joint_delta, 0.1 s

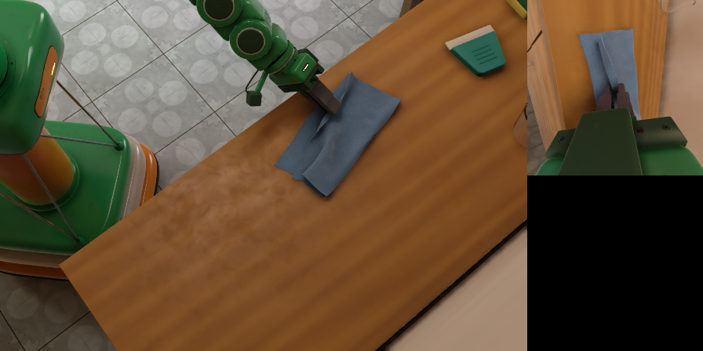R joints 1 13 -28 30 29 -5 -41, 751 16 25, 71 -29 -64, 55 -33 77, 12. Camera 726 -562 1073, -8 37 -92, 99 11 -4

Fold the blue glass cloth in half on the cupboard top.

R498499501500498501500512
